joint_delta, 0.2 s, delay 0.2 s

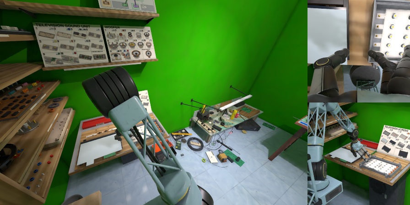R joints -38 32 -27 117 28 22 82, 675 158 86, 23 0 -97, -1 -100 -1, 55, tips 0 -40 176, 30 124 157, 0 38 178, -30 125 157. Torso joints 506. Base. Camera 22 168 838, 77 -34 -54, -40 -91 0

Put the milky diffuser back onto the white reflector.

R348506450528500431606501t500499500i500500500m500500500r500500500 B500500500
